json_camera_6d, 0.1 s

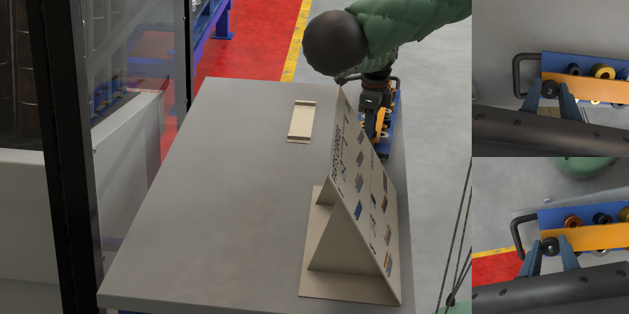R 436 -236 2286, 0 88 47, -13 46 -88, 28. L 334 -64 1962, -1 88 47, 36 -43 83, 28. Base. Camera 939, 1 -88 -47
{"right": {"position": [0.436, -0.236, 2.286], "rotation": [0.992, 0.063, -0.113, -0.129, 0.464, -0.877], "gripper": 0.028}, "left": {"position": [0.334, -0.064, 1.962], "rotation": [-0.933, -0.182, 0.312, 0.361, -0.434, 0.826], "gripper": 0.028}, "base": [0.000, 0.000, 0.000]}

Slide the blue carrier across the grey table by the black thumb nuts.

{"right": {"position": [0.439, -0.239, 2.286], "rotation": [0.998, 0.037, -0.049, -0.061, 0.469, -0.881], "gripper": 0.016}, "left": {"position": [0.362, -0.063, 1.955], "rotation": [-0.955, -0.141, 0.260, 0.296, -0.450, 0.843], "gripper": 0.016}, "base": [0.000, 0.000, 0.000]}
